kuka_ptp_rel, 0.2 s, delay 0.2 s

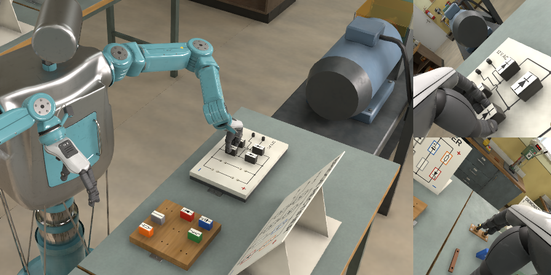R joints 123 53 -82 135 -96 94 -99, 402 -181 304, 0 0 -100, 100 0 0, 96, tips 15 -12 123, 21 106 124, 4 106 125. L joints 68 74 -75 116 54 -111 139, 385 467 66, 0 0 -100, 18 -98 0, 21, tips 15 -29 124, 21 -65 126, 4 -65 126. Torso joints 304. Base. Camera 1324 -829 1297, -50 62 -60, 75 66 5

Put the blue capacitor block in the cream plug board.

L: PTP_REL {A1 0.99, A2 -0.36, A3 0.27, A4 3.97, A5 -3.01, A6 1.87, A7 -8.00}
L: GRIP(34.6)
